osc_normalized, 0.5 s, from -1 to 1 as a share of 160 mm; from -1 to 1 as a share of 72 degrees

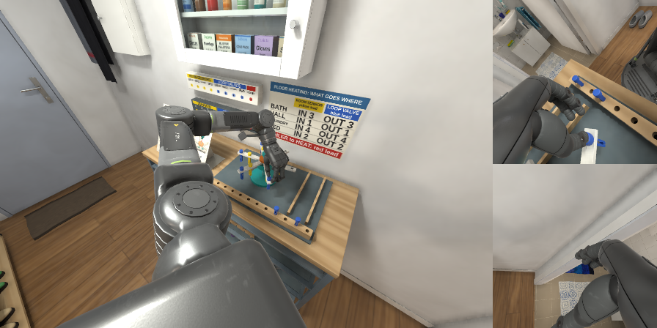R 542 -175 609, -1 0 -100, 100 0 -1, 96, tips 15 -12 123, 21 106 124, 4 106 125, -13 107 122, -28 104 102. L 318 458 164, -4 -4 -100, -13 99 -3, 22, tips 14 -27 125, 24 -63 126, 5 -64 125, -10 -43 56, -22 -42 51. Base. Head 65 40. Camera 29 80 633, 32 69 -65, 90 -43 0

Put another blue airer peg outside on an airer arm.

[-0.009, -0.002, 0.003, 0.000, 0.000, 0.000, -1.00, 0.000, 0.000, 0.000, 0.000, 0.000, 0.000, 0.000, 0.000, 0.000, 0.000, 0.000, 0.000, 0.000, 0.000, 0.000, -0.108, -0.473, -0.379, 0.031, -0.020, 0.270, 0.35, 0.006, 0.000, 0.000, 0.002, -0.003, -0.001, 0.006, -0.015, 0.000, 0.001, 0.009, 0.052, 0.002, 0.012, 0.042, 0.000, 0.000, 0.000, 0.000, 0.000]
